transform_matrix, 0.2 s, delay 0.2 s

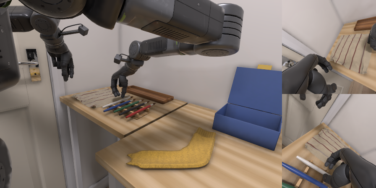R 442 -348 54, 0 -1 -100, 79 61 0, 19, tips 15 30 124, 24 64 125, 6 64 125, -9 41 66, -21 39 60. L 428 -139 143, 0 0 -100, -100 2 0, 38, tips 15 -20 125, 24 -73 126, 6 -73 125, -10 -41 66, -22 -39 59. Base. Camera -242 -285 273, 93 -22 -30, -22 -97 3
right matrix: -0.610 0.792 0.001 0.442 0.792 0.610 -0.007 -0.348 -0.006 -0.004 -1.000 0.054; gripper: 0.019; thumb: 0.015 0.030 0.124; index: 0.024 0.064 0.125; middle: 0.006 0.064 0.125; ring: -0.009 0.041 0.066; little: -0.021 0.039 0.060
left matrix: -0.019 -1.000 0.002 0.428 -1.000 0.019 -0.004 -0.139 0.004 -0.002 -1.000 0.143; gripper: 0.038; thumb: 0.015 -0.020 0.125; index: 0.024 -0.073 0.126; middle: 0.006 -0.073 0.125; ring: -0.010 -0.041 0.066; little: -0.022 -0.039 0.059
base: 0.000 0.000 0.000

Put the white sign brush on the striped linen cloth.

right matrix: -0.611 0.792 -0.001 0.435 0.792 0.611 -0.005 -0.343 -0.003 -0.004 -1.000 0.054; gripper: 0.018; index: 0.024 0.063 0.125; middle: 0.006 0.063 0.126; little: -0.021 0.039 0.059
left matrix: 0.042 -0.999 -0.001 0.428 -0.999 -0.042 0.005 -0.133 -0.005 0.001 -1.000 0.149; index: 0.024 -0.073 0.125; middle: 0.006 -0.074 0.125; ring: -0.010 -0.040 0.066; little: -0.021 -0.040 0.058
